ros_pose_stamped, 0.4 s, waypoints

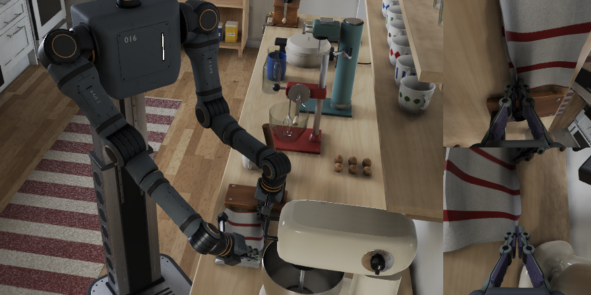R 555 88 934, 3 73 -68, 54 56 63, 1. L 427 216 930, -22 2 -98, -68 -72 14, 2. Camera 1395 -634 2078, -67 48 -57, 57 82 1
right_pose: {position: {x: 0.5554, y: 0.0882, z: 0.9340}, orientation: {x: -0.262, y: -0.878, z: -0.388, w: 0.099}}
right_gripper: {position: 0.0014}
left_pose: {position: {x: 0.4274, y: 0.2156, z: 0.9300}, orientation: {x: 0.922, y: -0.371, z: -0.107, w: 0.032}}
left_gripper: {position: 0.0017}

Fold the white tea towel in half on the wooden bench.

right_pose: {position: {x: 0.5621, y: 0.0898, z: 0.9408}, orientation: {x: -0.261, y: -0.876, z: -0.397, w: 0.082}}
right_gripper: {position: 0.0212}
left_pose: {position: {x: 0.4334, y: 0.2192, z: 0.9313}, orientation: {x: 0.921, y: -0.373, z: -0.106, w: 0.027}}
left_gripper: {position: 0.0220}
